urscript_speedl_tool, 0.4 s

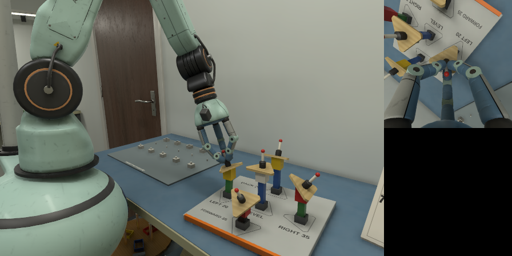R 74 224 611, 27 94 -21, -72 34 60, 3, tips 0 -12 146, 7 3 148, -8 3 148. Base. Camera 348, -1 23 97, 100 4 0

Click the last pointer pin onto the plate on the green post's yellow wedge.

speedl(in_tool([0.000, -0.001, -0.003, 0.00, 0.00, 0.00]), a=5)
rq_move(255)
set_thumb([0.000, -0.006, 0.007])
set_index([0.008, 0.004, 0.000])
set_middle([-0.005, 0.006, 0.002])
set_base([0.000, 0.000, 0.000])
